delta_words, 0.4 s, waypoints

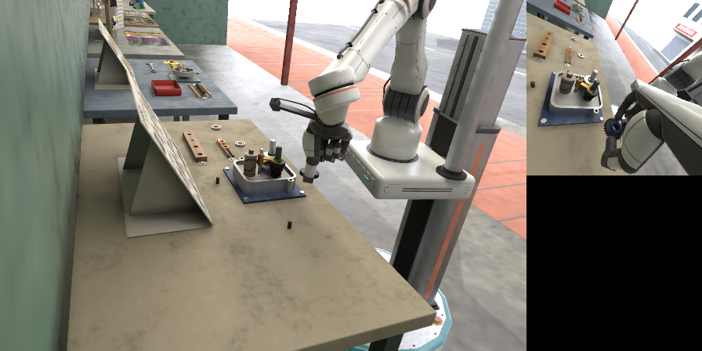R 159 434 888, -2 100 3, 25 -2 97, 25, tips 24 35 155, 24 98 157, 9 64 89, -15 60 80, -31 59 72. Base. Camera 534, 4 45 89, 100 -9 0

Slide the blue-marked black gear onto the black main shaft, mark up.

R left 71 up 43 away 104 tipaway 2 cw 12 tipright 2 close 15t501518493i503482493m500500500r500500500l501500500 B500500500
